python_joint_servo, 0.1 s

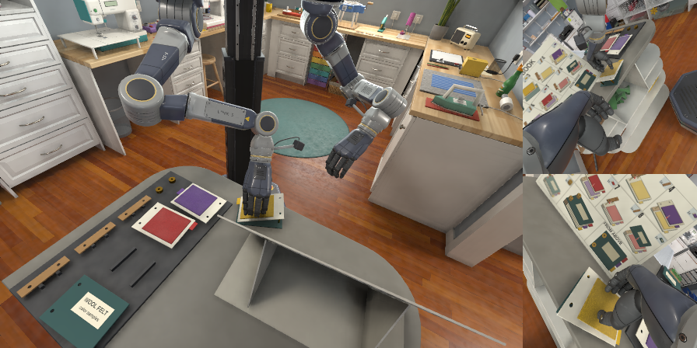R joints 17 65 -107 92 27 -83 105, 473 -32 47, 0 0 -100, 96 -27 0, 38, tips 15 17 124, 21 67 125, 4 73 125, -13 77 122, -28 90 109. L joints 80 44 -82 102 76 -82 -54, 404 231 104, 0 0 -100, -37 93 0, 41, tips 15 -19 124, 21 -75 125, 4 -74 125, -12 -75 121, -28 -76 109. Torso joints 568. Base. Camera 901 -167 597, -70 20 -69, 21 97 7
right.servo_j([0.298, 1.136, -1.870, 1.606, 0.468, -1.450, 1.839])
right.gripper.move(0.038)
right.move_thumb(0.015, 0.017, 0.124)
right.move_index(0.021, 0.067, 0.125)
right.move_middle(0.004, 0.073, 0.125)
right.move_ring(-0.013, 0.077, 0.122)
right.move_little(-0.028, 0.090, 0.109)
left.servo_j([1.404, 0.773, -1.438, 1.778, 1.318, -1.426, -0.948])
left.gripper.move(0.041)
left.move_thumb(0.015, -0.019, 0.124)
left.move_index(0.021, -0.075, 0.125)
left.move_middle(0.004, -0.074, 0.125)
left.move_ring(-0.012, -0.075, 0.121)
left.move_little(-0.028, -0.076, 0.109)
torso.move(0.568)
base.move(0.000, 0.000, 0.000)

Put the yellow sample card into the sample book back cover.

right.gripper.move(0.030)
right.move_thumb(0.015, 0.021, 0.124)
right.move_index(0.021, 0.062, 0.125)
right.move_middle(0.004, 0.068, 0.125)
right.move_ring(-0.013, 0.072, 0.122)
left.gripper.move(0.040)
left.move_index(0.021, -0.074, 0.125)
